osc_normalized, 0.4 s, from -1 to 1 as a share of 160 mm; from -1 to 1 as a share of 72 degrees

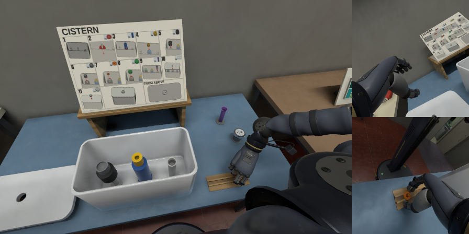R 219 -370 33, -1 0 -100, -48 88 0, 35, tips 15 22 124, 24 71 125, 6 71 125, -10 40 66, -21 39 59. L 429 381 364, 47 -36 -81, -77 28 -57, 65, tips 15 -6 124, 21 -86 126, 4 -87 126, -13 -87 122, -27 -87 110. Base. Head -26 49. Camera 121 -34 667, 59 -28 -76, -44 -90 0

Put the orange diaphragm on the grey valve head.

[0.000, 0.007, -0.007, 0.000, 0.000, 0.000, 0.52, 0.001, 0.033, -0.001, 0.000, -0.022, 0.000, 0.000, -0.022, 0.001, 0.000, 0.006, 0.002, 0.000, 0.000, 0.000, 0.000, 0.000, 0.000, 0.000, 0.000, 0.000, -0.36, 0.000, 0.000, 0.000, 0.000, 0.000, 0.000, 0.000, 0.000, 0.000, 0.000, 0.000, 0.000, 0.000, 0.000, 0.000, 0.000, 0.000, 0.000, 0.000, 0.000]
